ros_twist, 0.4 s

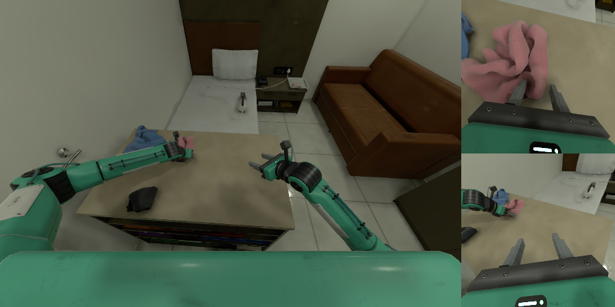R 515 -112 1004, 70 51 -50, 59 -81 0, 60. L 692 249 821, 57 -4 -82, -7 -100 0, 50. Base. Head 0 50. Camera 132 1 1504, 64 0 -77, 0 -100 0

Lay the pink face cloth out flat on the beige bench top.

right_twist: {linear: {x: 0.000, y: 0.000, z: 0.000}, angular: {x: 0.00, y: 0.00, z: 0.00}}
right_gripper: {position: 0.060}
left_twist: {linear: {x: -0.001, y: 0.000, z: -0.003}, angular: {x: 0.00, y: 0.00, z: 0.00}}
left_gripper: {position: 0.040}
cmd_vel: {linear: {x: 0.000, y: 0.000}, angular: {z: 0.000}}
head: {pan: 0.00, tilt: 0.00}
